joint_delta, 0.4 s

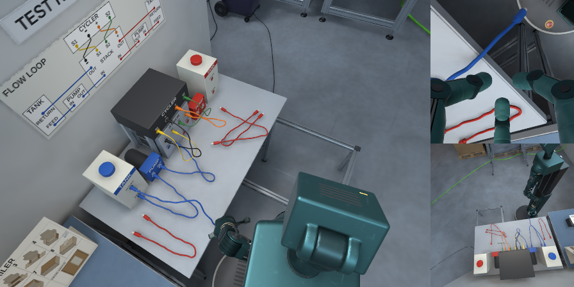R joints -91 -19 143 -40 -102 -108, 142 222 899, -2 23 -97, -99 -12 -1, 28, tips 0 -22 152, 19 11 152, -19 11 152. Torso joints 706. Base. Camera -64 111 2055, 47 19 -86, 27 -96 -6

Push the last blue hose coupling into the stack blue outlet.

R502432408497605492499t500500500i500500500m500500500 B500500500
